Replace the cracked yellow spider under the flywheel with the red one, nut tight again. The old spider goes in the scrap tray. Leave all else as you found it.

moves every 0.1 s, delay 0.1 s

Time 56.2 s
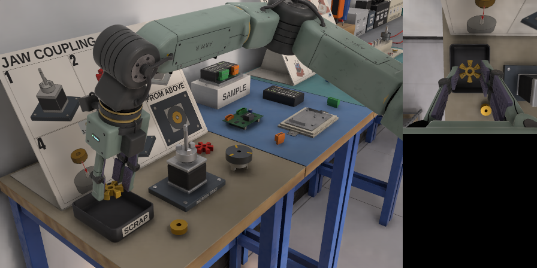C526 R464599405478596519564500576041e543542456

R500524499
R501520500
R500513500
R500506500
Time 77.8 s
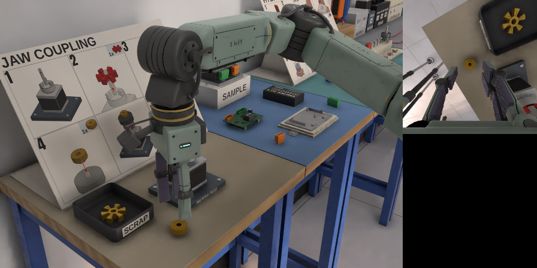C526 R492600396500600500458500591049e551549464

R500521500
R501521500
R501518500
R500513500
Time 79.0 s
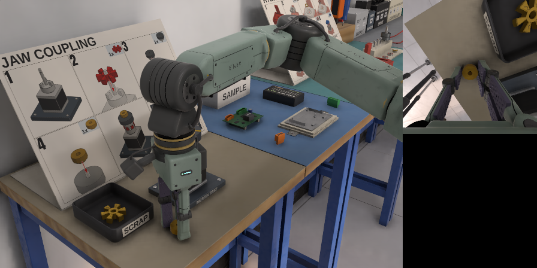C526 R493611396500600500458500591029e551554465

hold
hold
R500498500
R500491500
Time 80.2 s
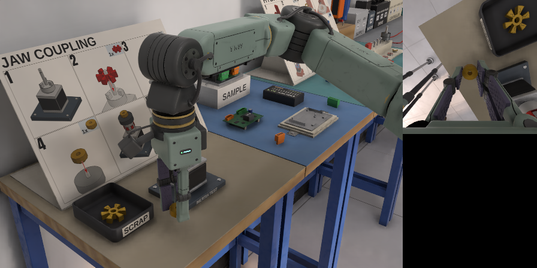C526 R493602396500600500458500591028e551549464

R500481500
R500468500500498500500
R500457501500496500500
R500451502500493500500
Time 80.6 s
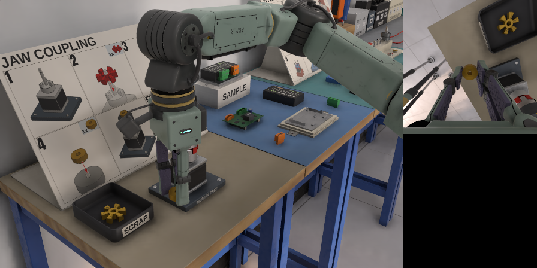C526 R493592396500600500456500590028e552545463

R500450507500491500500e502484495
R502458520500489500500e508491501
R503468535500487500500e517496508
R504481546500486500500e528493512
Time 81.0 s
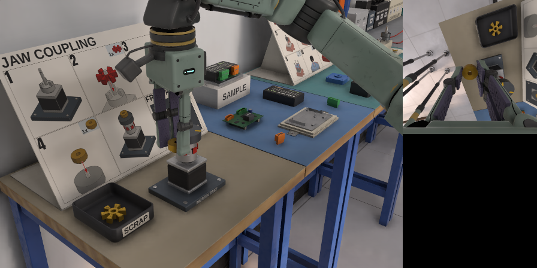C526 R493572402500600500443500582028e554539462

R505492550501487499500e529496513
R505498548501489500500e526502513
R503501543500491500500e526496509
R502509528500494500500e519497506
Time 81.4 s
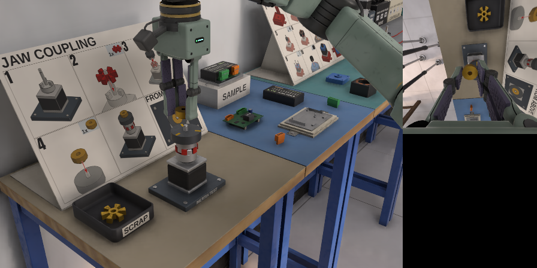C526 R495569423500600499429500571028e566538468

R502517512501497500500
R501518504
R500513501
R500510500
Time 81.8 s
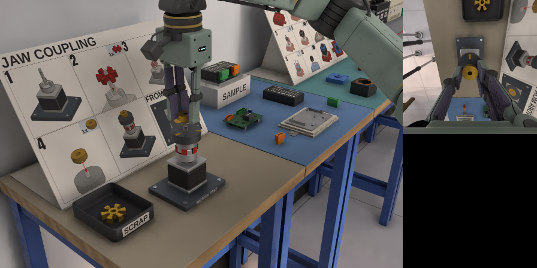C526 R495575429500600500426500567028e571539471

R500508500
hold
hold
R501501500500521500500
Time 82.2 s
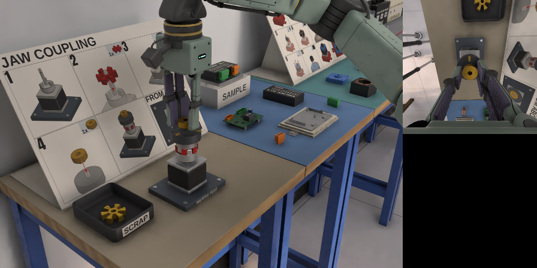C526 R495577428500600500426500568028e572541471

R501501500500542499500
R501501500500549499500
R501501500500550499500
R501501500500551499500e503490496
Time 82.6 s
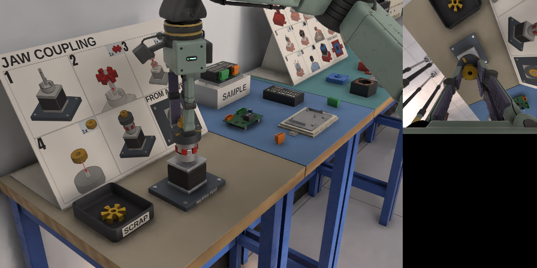C526 R495577428499600500476500597028e574535470

R501501500500550499500e501497499
R500501500500550499500e499501500
R500501500500551500500e500500500
R500501500500550500500e500500500
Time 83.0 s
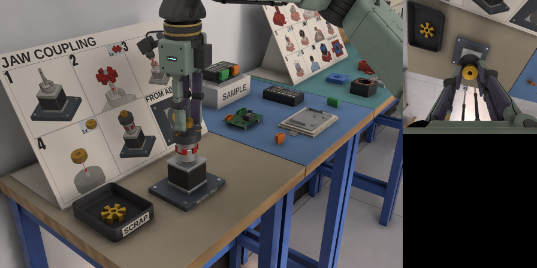C526 R495577428500600500549500587028e575533469

R500501500500550499500e500499500
R500501500500550500500e500502501
R500501500500551500500e500500500
R500501500500551500500e500501500
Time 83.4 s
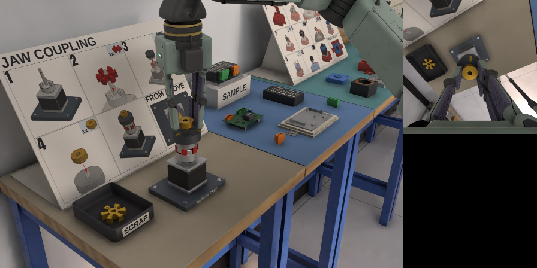C526 R495578428500600500596500529028e575532469

R500501500500549500500e501499500
R500501500499550500500
R500501500500547500500e504490496
R500501500500529500500
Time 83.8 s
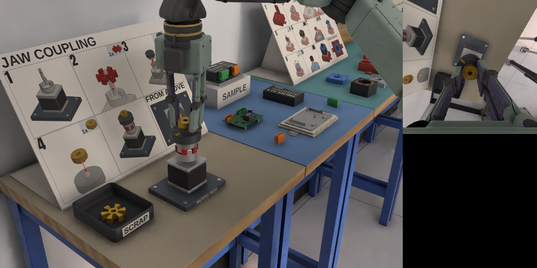C526 R495578429500600500590500456028e576530468

hold
hold
hold
R500501500500500500515
R500501500500500500509
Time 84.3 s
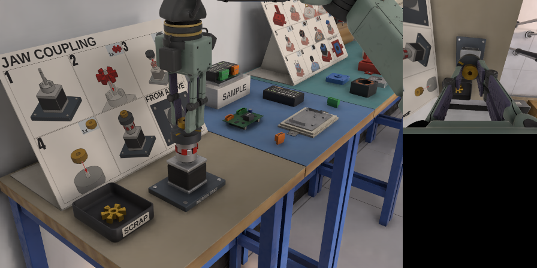C526 R495578429500600500581500442028e576529467

hold
hold
R500499500500487500500
R500500500500466500500e494517507
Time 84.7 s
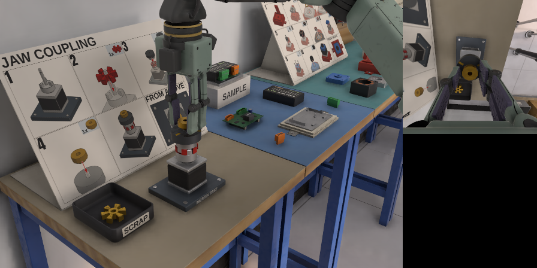C526 R495578429500600500581500441037e576529467

R500500500500452500500
R500500500500448500500
R500500500500448500500
R500500500500447500500
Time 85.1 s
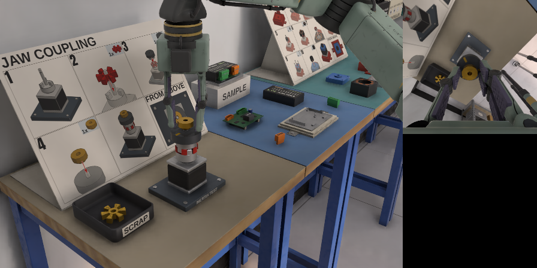C526 R495578429500600500600500502037e573537470

R499500500500446500500e496506501
R500500500500447500500
R500500500500447500500e499498499
R500501500500446500500
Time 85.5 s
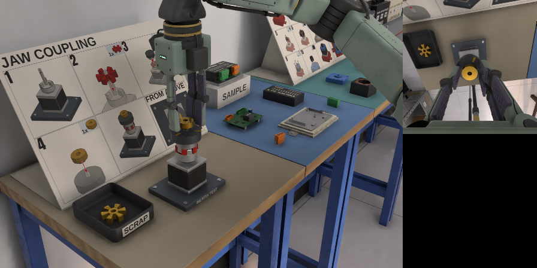C526 R495578429500600500569500573037e571542471

R500500500500446501500e502496499
R500500500500448501500
R501499500500447500500e501496499
R500500500500446500500
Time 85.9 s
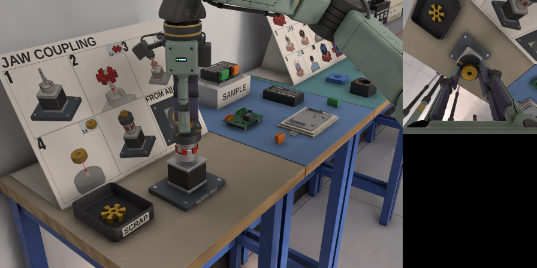C526 R495578429500600500495500600037e571541471

R500500500500447500500e500500500
R500500500500447500500e500500500
R500500500500447500500e501497499
R500500500500446500500e500500500
